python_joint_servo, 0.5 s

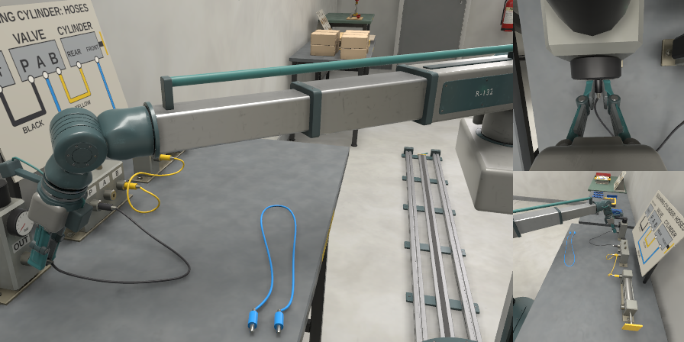R joints -40 90 213 233 -17 -70 43, 845 581 67, 43 0 -90, 0 -100 0, 12. Torso joints 639. Camera 346 1111 490, 24 -89 -39, -96 -26 0
arm.servo_j([-0.695, 1.564, 0.213, 0.233, -0.298, -1.223, 0.747])
arm.gripper.move(0.012)
torso.move(0.639)

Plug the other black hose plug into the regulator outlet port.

arm.servo_j([-0.696, 1.564, 0.213, 0.232, -0.302, -1.224, 0.757])
arm.gripper.move(0.027)
